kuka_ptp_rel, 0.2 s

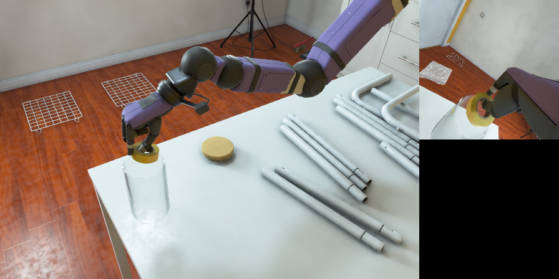R joints 5 38 78 1 -64 0, 732 -56 997, 25 -2 -97, 96 -10 26, 0, tips 16 39 122, 16 61 122, 7 33 70, -8 29 64, -17 31 57. Torso joints 360. Camera 914 550 1529, -41 -66 -63, -85 52 0

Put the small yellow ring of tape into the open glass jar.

SET_thumb({thumb_x 1.0, thumb_y 9.6, thumb_z -6.4})
SET_index({index_x 2.8, index_y -11.8, index_z -5.8})
